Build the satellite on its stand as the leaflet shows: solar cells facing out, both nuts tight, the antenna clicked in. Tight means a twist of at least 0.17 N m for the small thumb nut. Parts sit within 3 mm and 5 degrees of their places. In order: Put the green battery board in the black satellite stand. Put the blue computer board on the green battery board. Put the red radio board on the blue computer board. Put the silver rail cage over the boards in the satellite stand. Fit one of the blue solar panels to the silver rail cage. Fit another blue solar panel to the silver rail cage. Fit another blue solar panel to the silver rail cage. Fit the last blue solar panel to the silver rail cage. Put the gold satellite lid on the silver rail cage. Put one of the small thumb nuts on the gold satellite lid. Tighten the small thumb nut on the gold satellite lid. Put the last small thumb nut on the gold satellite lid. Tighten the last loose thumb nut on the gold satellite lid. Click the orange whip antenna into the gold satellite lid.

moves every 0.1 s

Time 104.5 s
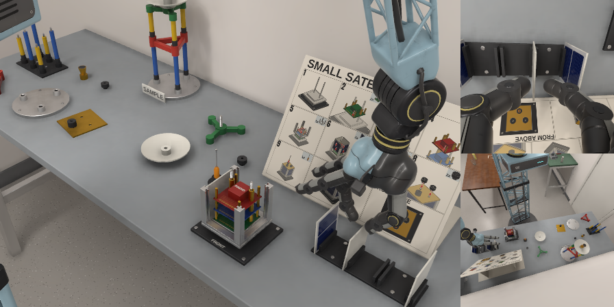C536 R562665424492599506425490565016t500479676i530621660m500518678r470625657e521492398

Re500499501
hold
Ri500503497
R500500500
R500501500t500502500i500504496m500498500
R500508500t500504499i500503497m500495499r500498502
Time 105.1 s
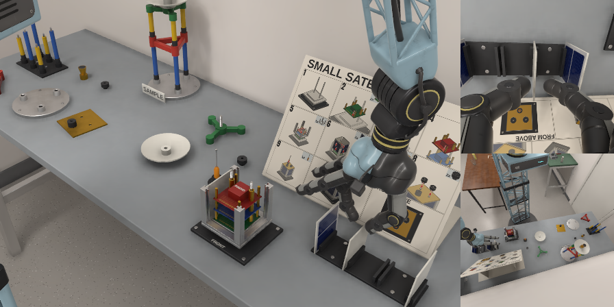C536 R562665424493600506425490565015t500479676i530620661m500518678r470625657e521492398

R500515501t500502500i500505496m500498500r500500501
R501516501i500503497
R500512500
Ri500505496m500501500
Ri500505496r500501499
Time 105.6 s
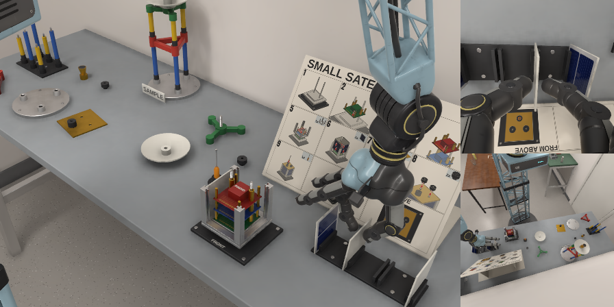C536 R562671424492600506425490565011t500481676i530620662m500516678r470623658e522498398

R500500500
Rt500502500m500498500
R500500500t500506500m500495500
hold
Rt500506500m500495500
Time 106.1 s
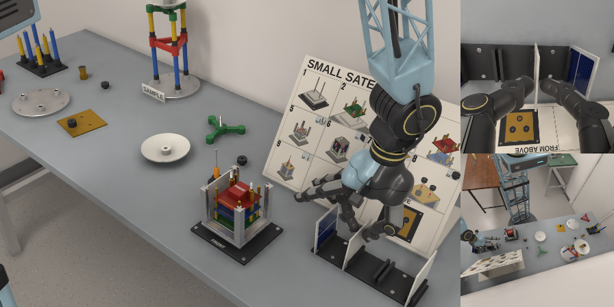C536 R562671424493600506425490565005t500485676i530624657m500513678r470623658e522498398

Rt500506500m500495500
Rm500495500
Rt500504498i500499500m500494497r500501499
Rt500510495i500496503m500483492r500498502
Rt500517491i500493506m500474485r500494505
